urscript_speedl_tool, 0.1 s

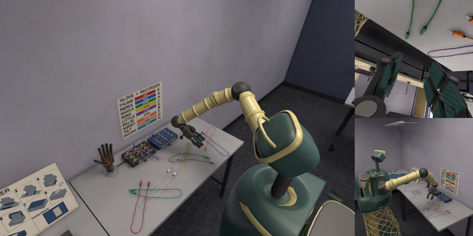R 195 997 1119, 75 63 -20, 26 0 97, 50. Base. Camera 1152, 2 58 82, 100 -3 0

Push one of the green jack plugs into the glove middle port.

speedl(in_tool([0.030, -0.032, 0.212, 0.15, -0.58, 0.02]), a=5)
rq_move(141)
set_base([0.000, 0.000, 0.00])
